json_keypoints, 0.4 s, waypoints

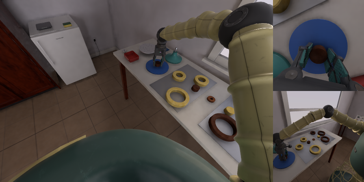R 860 215 43, 0 0 -100, -39 92 0, 48. Camera 117 34 602, 55 28 -79, 46 -89 0
{"arm": {"points": [860.3, 214.6, 162.9, 873.3, 183.4, 42.9, 846.9, 245.8, 42.9]}}

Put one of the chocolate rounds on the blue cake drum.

{"arm": {"points": [860.6, 214.4, 154.6, 872.0, 187.9, 34.6, 849.7, 241.4, 34.6]}}
